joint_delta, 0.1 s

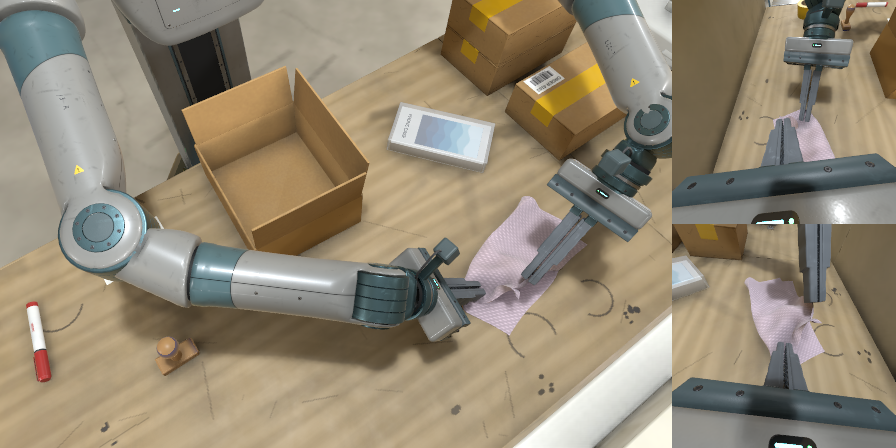R joints 74 15 -85 65 105 -46 -43, 754 98 21, 13 71 -69, 98 -18 1, 3. L joints 85 33 -93 58 -50 61 -69, 796 158 94, 12 -69 -71, -99 -17 0, 2. Torso joints 663. Camera 885 -258 809, -40 27 -88, 57 82 -1

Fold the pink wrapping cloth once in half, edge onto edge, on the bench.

R498497496492500495500503 L525489463515459488553501
